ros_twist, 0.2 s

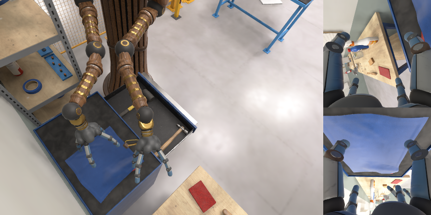R 1001 -14 1077, 28 31 -91, -10 95 30, 195, tips 0 -110 179, 109 0 179, 0 109 179, -109 0 179. L 1113 279 1133, 77 18 -62, -24 -81 -54, 195, tips 0 110 179, 110 0 179, 0 -110 179, -110 0 179. Camera 1326 240 2147, -49 7 -87, -3 99 10

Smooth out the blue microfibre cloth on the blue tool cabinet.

right_twist: {linear: {x: 0.003, y: 0.000, z: -0.067}, angular: {x: 0.00, y: 0.00, z: 0.00}}
right_gripper: {position: 0.195}
right_thumb: {thumb_x: 0.000, thumb_y: 0.000, thumb_z: 0.000}
right_index: {index_x: 0.000, index_y: 0.000, index_z: 0.000}
right_middle: {middle_x: 0.000, middle_y: 0.000, middle_z: 0.000}
right_ring: {ring_x: 0.000, ring_y: 0.000, ring_z: 0.000}
left_twist: {linear: {x: 0.004, y: -0.002, z: -0.069}, angular: {x: 0.00, y: 0.00, z: 0.00}}
left_gripper: {position: 0.195}
left_thumb: {thumb_x: 0.000, thumb_y: 0.000, thumb_z: 0.000}
left_index: {index_x: 0.000, index_y: 0.000, index_z: 0.000}
left_middle: {middle_x: 0.000, middle_y: 0.000, middle_z: 0.000}
left_ring: {ring_x: 0.000, ring_y: 0.000, ring_z: 0.000}
